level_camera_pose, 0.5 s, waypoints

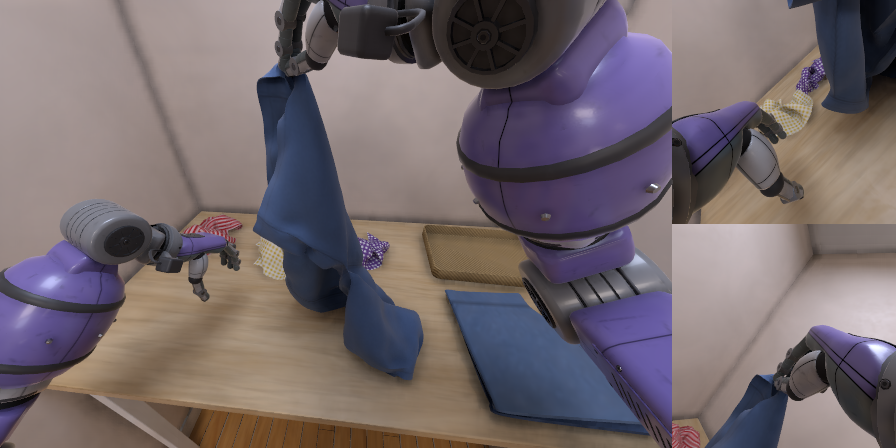R -49 10 329, -48 61 62, -37 -79 49, 0, tips 18 45 122, 23 50 124, 6 53 125, -10 43 56. L -240 378 336, 0 100 0, -33 0 -94, 70, tips 15 -4 124, 21 -89 126, 4 -90 125, -13 -90 121. Base. Head 6 35. Camera 1341, 0 58 81, 100 0 0
R488502332452561562463421549000t500500500i500500500m500500500r500500500 L440594334500600500467500406070t500500500i500500500m500500500r500500500 B500500500 E500500

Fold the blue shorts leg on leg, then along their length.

R487502332452562562462422549000t500515493i498492497m500490495 L440595334500600500467500406070m500499500 B505552504
